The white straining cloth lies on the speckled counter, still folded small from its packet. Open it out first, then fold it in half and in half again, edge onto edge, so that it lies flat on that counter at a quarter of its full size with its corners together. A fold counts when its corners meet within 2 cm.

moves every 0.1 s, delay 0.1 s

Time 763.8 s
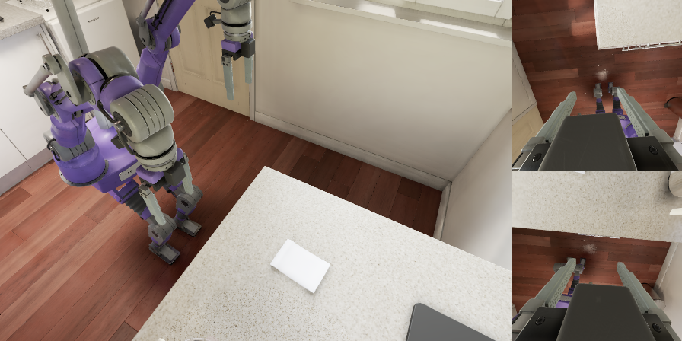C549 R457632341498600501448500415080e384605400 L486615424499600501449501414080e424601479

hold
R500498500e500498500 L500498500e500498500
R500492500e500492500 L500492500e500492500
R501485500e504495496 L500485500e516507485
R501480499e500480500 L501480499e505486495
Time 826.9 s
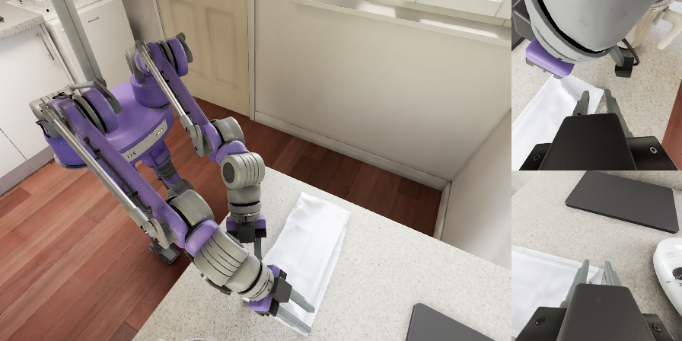C549 R527661293566572478467501405028e409600375 L494661310506577437400501492028e438601438

R502518502 L500522491
R501515502 L500518494
R500513502 L500514497
R499511501 L500511500
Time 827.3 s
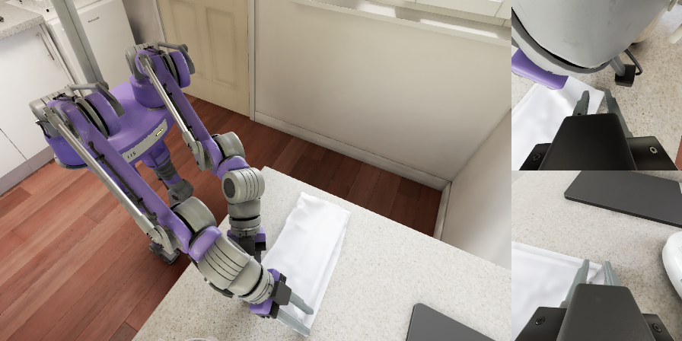C549 R527668294566572478467501405028e410601375 L494670306506577437400501492028e439608435

hold
R500502499 L500502500
hold
hold
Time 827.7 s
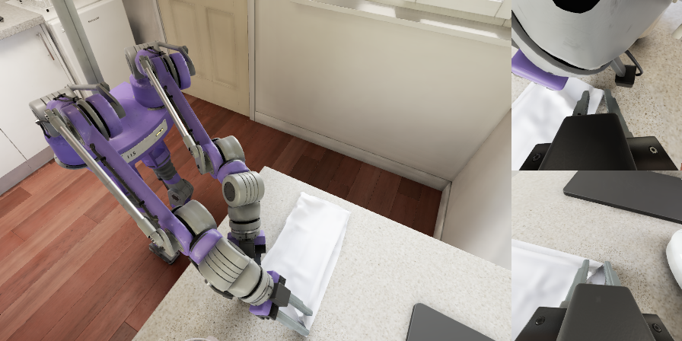C549 R527671294566572478467501405028e410602374 L494672306506577437400501492028e439609434

hold
L500501500
R500501500 L501502500
R500502500 L501502500
R500503500 L500502500
R500503501500500500490 L501503500500500500490
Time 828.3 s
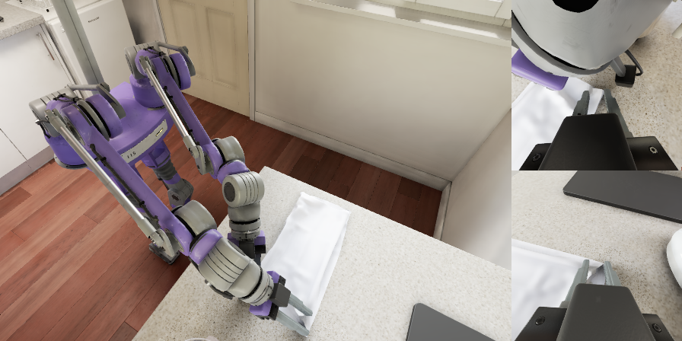C549 R527671294566572478467501405028e410603374 L494672306506577437400501492028e439609434

R501503503 L503503500500500500490
R502503504500500500490 L505502500500500500490
R503503504500500500492 L507502500501500500490
R503503504500499501492 L506503500501500500491
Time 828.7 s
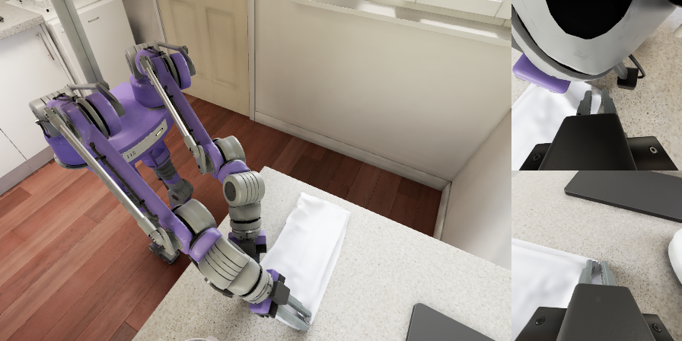C549 R527671295566572478467501406016e410602375 L495672307506577436400502492018e439609434

R503503504500499501495 L506503500500500501492
R503503504 L505503500500500501500
L504502499501500500495
R502503501 L503502499
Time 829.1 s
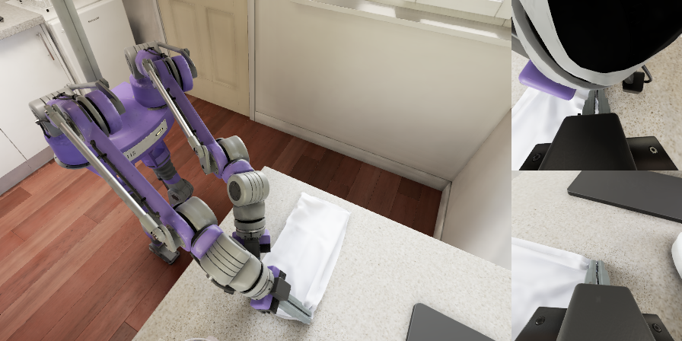C549 R528671297566572478468501405002e410601376 L497672307506577436400501492005e440611434

hold
hold
hold
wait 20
R503492504 L503491504
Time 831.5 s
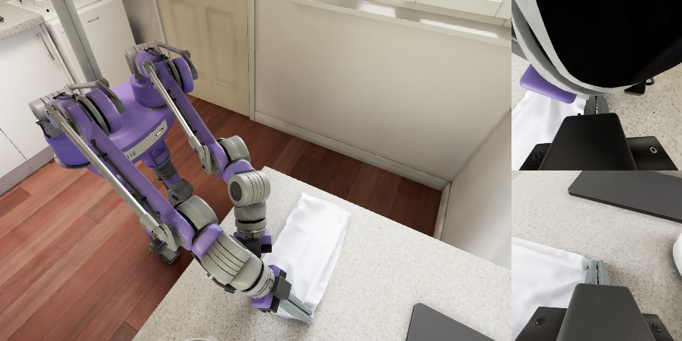C549 R528671297566572478468501405002e410601376 L497672307506577437400501492002e441612434

R505480509500499500500 L505479508500499500500
R507468513 L506469512
R507465516500498500500 L507465516501499500500
R509466520500497500500 L509466519501498501500
